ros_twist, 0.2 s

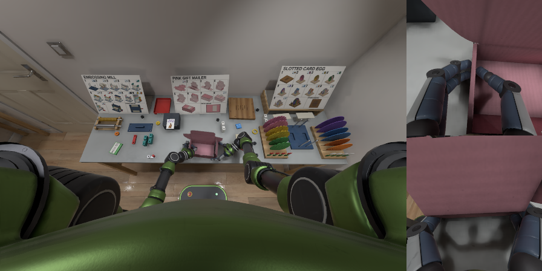R 416 -73 21, 11 87 -48, 99 -10 3, 103, tips 0 -60 145, 12 61 146, -12 60 147. L 455 92 27, 71 -7 -70, -13 -99 -2, 7, tips 0 11 144, 12 -13 146, -12 -13 146. Base. Head 0 64. Camera 94 0 951, 43 0 -90, 0 -100 0

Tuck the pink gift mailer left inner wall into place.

right_twist: {linear: {x: 0.004, y: -0.001, z: 0.001}, angular: {x: 0.01, y: 0.01, z: 0.10}}
right_gripper: {position: 0.088}
right_thumb: {thumb_x: 0.000, thumb_y: 0.000, thumb_z: 0.000}
right_index: {index_x: 0.000, index_y: 0.000, index_z: 0.000}
right_middle: {middle_x: 0.000, middle_y: 0.000, middle_z: 0.000}
left_twist: {linear: {x: 0.030, y: -0.004, z: -0.001}, angular: {x: 0.00, y: 0.00, z: 0.00}}
left_gripper: {position: 0.012}
left_thumb: {thumb_x: 0.000, thumb_y: 0.005, thumb_z: 0.000}
left_index: {index_x: 0.000, index_y: 0.000, index_z: 0.000}
left_middle: {middle_x: 0.000, middle_y: -0.006, middle_z: 0.000}
cmd_vel: {linear: {x: 0.000, y: 0.000}, angular: {z: 0.00}}
head: {pan: 0.00, tilt: 0.00}
